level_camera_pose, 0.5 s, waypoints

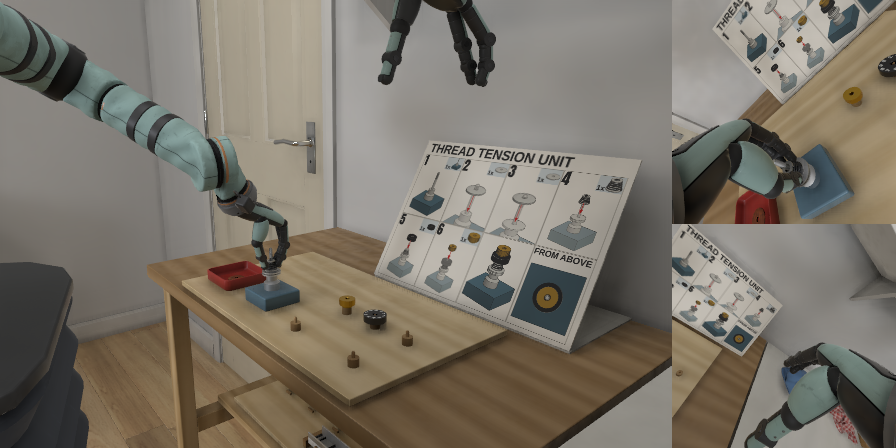R 95 -15 541, 0 100 0, 94 0 35, 81, tips 13 -10 103, 18 89 104, 3 89 105. L -113 282 865, 0 100 0, -68 0 -74, 12, tips 13 -27 104, 19 -50 105, 5 -52 105. Base. Camera 367, 0 24 97, 100 1 0
R524496385500600500594500535081t500500500i500500500m500500500 L472570466500600500432500426012t500500500i500500500m500500500 B500500500

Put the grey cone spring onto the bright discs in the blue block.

L471567466500600500432500427017t500503500i500498500m500498500
